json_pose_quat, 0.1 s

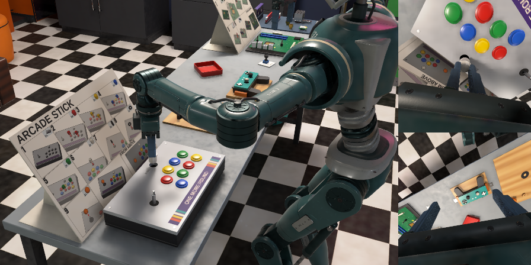R 353 -222 1147, 0 0 -100, 0 100 0, 110. L 378 481 956, 0 0 -100, -66 75 0, 17. Base. Camera -300 1214 1629, 49 -69 -53, -81 -58 1
{"right": {"position": [0.353, -0.222, 1.147], "rotation": [0.000, 0.001, 1.000, 0.000], "gripper": 0.110}, "left": {"position": [0.378, 0.481, 0.956], "rotation": [0.000, 0.356, -0.935, 0.000], "gripper": 0.017}, "base": [0.000, 0.000, 0.000]}

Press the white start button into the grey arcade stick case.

{"left": {"position": [0.378, 0.480, 0.946], "rotation": [0.001, 0.356, -0.934, 0.000], "gripper": 0.000}}
